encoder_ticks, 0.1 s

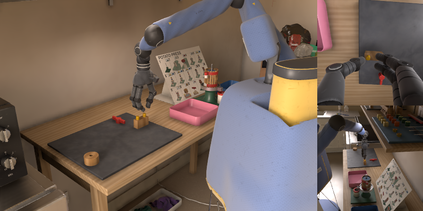R joints 142 -9 -105 101 -52 45 95, 494 322 115, -1 0 -100, -42 91 0, 26, tips 0 -25 177, 15 24 178, -15 23 178. Torso joints 396. Base. Camera -750 775 645, 85 -36 -37, -39 -92 0
3664,1940,849,3202,1457,2559,3129,26,0,-25,177,15,24,178,-15,23,178,396,0,0,2048

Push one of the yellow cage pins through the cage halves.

3660,1942,847,3205,1458,2554,3128,27,0,-26,176,15,24,178,-15,23,178,396,0,0,2048
